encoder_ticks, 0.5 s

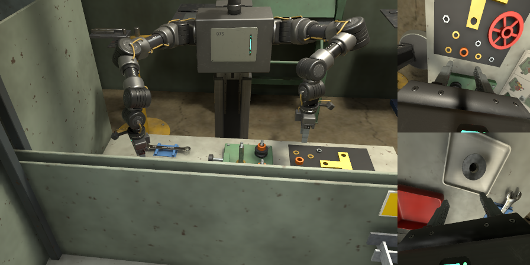R joints 101 31 -126 66 -65 20 11, 628 -377 79, 0 0 -100, -90 -45 0, 72. L joints 112 32 -121 97 -69 16 59, 550 281 151, 0 0 -100, 100 -7 0, 50. Torso joints 730. Camera 1691 -22 1019, -80 -8 -60, -7 100 -4
3193,2400,619,2802,1306,2277,2168,72,3322,2416,670,3156,1263,2229,2717,50,730

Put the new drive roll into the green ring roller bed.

3178,2458,602,2751,1310,2289,2066,72,3322,2416,670,3155,1262,2229,2716,50,730
